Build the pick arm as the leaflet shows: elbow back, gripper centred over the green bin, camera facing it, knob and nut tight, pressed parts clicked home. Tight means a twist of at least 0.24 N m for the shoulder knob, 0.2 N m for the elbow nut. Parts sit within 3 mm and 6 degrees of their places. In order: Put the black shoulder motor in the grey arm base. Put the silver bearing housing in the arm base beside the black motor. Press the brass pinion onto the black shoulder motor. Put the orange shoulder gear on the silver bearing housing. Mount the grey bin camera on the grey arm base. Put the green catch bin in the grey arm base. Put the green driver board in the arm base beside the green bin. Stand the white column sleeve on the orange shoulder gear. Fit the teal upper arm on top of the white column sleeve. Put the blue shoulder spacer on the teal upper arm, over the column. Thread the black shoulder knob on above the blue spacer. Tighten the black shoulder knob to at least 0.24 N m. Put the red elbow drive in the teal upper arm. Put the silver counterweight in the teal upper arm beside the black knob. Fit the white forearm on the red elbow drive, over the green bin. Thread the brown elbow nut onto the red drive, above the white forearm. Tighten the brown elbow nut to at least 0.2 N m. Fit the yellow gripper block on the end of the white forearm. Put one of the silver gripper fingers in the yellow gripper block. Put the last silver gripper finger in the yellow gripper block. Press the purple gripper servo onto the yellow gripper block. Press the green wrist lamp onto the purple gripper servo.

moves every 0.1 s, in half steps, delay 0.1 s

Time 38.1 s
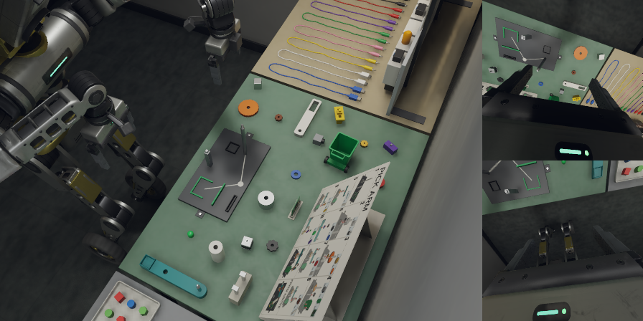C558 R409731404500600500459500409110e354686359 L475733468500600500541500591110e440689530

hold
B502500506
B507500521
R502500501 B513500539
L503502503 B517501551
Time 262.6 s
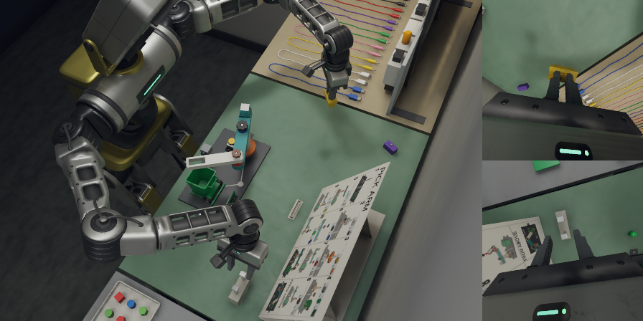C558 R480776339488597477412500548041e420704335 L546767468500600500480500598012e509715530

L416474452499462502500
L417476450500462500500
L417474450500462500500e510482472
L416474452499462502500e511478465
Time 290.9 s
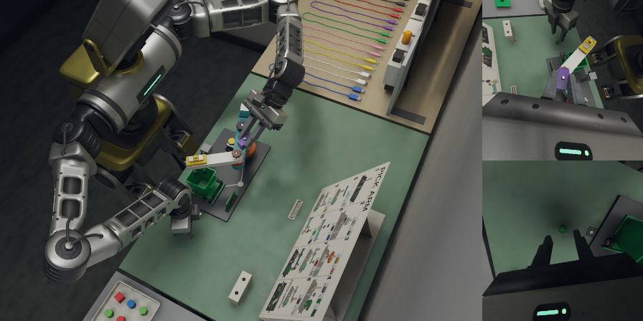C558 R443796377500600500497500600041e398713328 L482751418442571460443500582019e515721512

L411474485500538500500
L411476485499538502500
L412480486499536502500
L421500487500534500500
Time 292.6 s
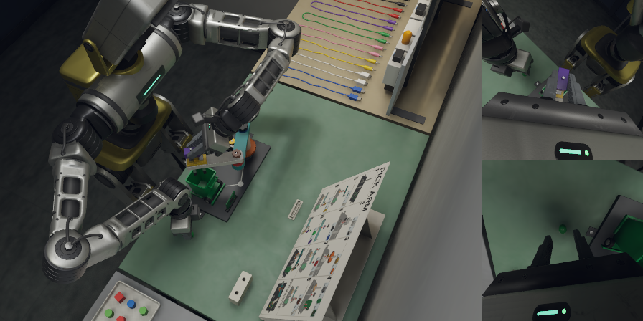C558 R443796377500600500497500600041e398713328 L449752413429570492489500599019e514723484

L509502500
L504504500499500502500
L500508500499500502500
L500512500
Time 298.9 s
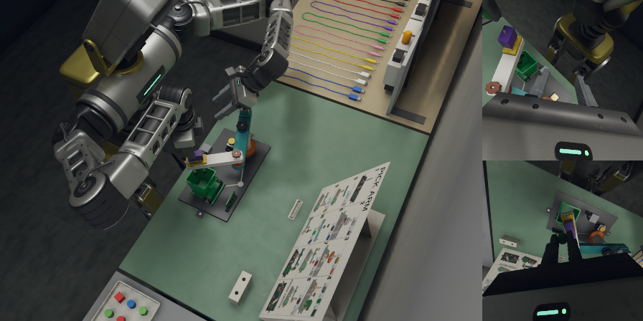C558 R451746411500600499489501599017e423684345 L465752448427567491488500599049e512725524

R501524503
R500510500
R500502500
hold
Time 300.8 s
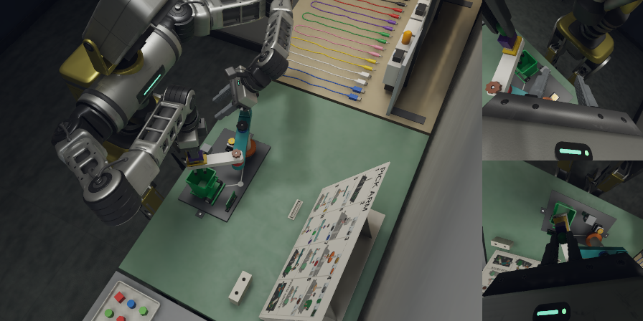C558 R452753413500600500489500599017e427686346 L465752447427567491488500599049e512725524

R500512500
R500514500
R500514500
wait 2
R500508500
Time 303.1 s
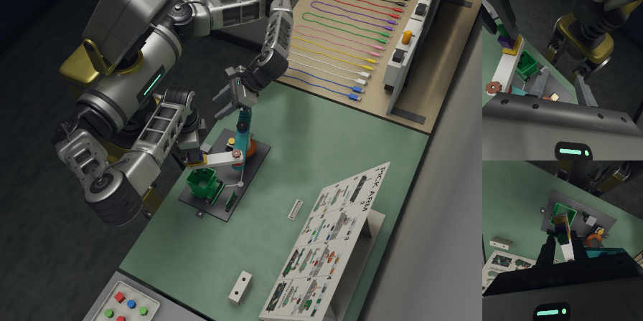C558 R452754413500600500488500599030e428686346 L465752447427567491488500599049e512725524

R496438494 L518458534
R490426483500502500518 L521456537500500500503
R481426463 L516476529
R472434449500500500515 L510500517
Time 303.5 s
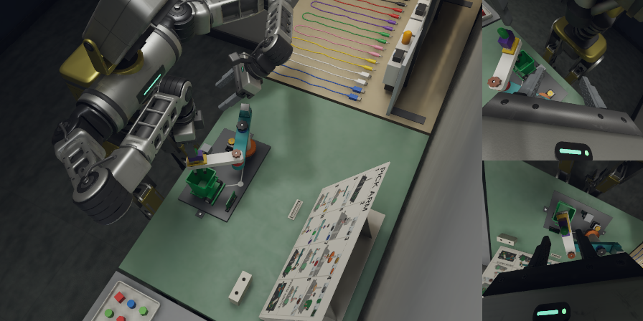C558 R451742411500600500488500599052e423682345 L469744454427567491488500599070e509722529

R468446442e427500468 L503510508
R470460448500500500503e433504473
R481486463
R491508481
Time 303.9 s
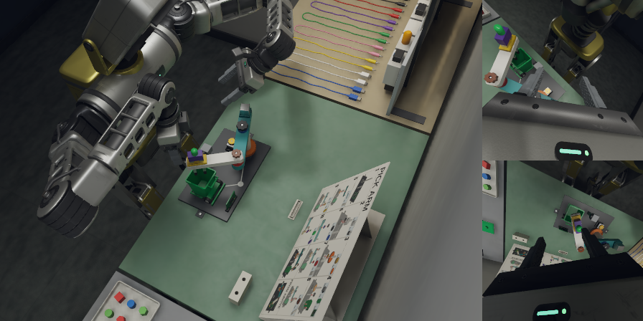C558 R445730400501600500488500599070e408682338 L470744456427567491488500599070e508722532

R497512492
hold
hold
hold
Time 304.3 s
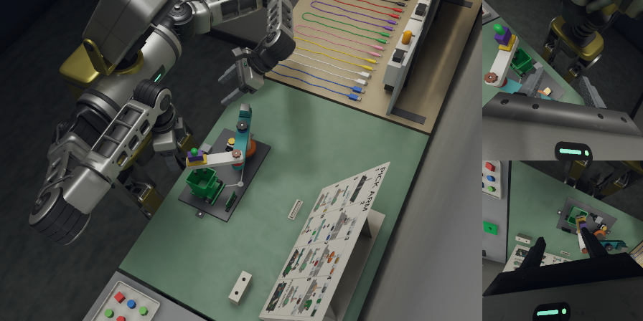C558 R443731398501600500488500599070e405684337 L470744456427567491488500599070e508722532

hold
hold
hold
hold
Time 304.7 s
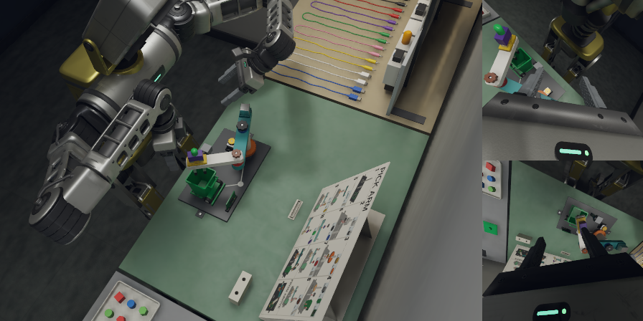C558 R443731398500600500488500599070e405684337 L470744456427567491488500599070e508722532

hold
hold
hold
hold
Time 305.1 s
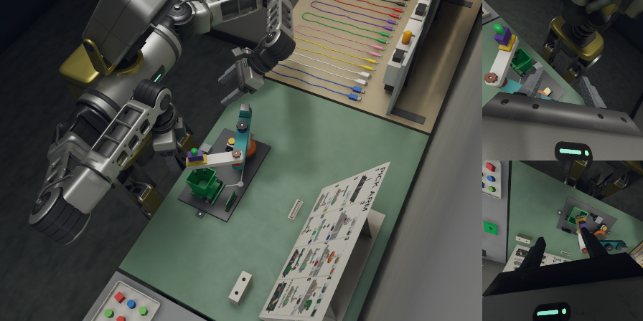C558 R443731398501600500488500599070e405684337 L470744456427567491488500599070e508722532

done
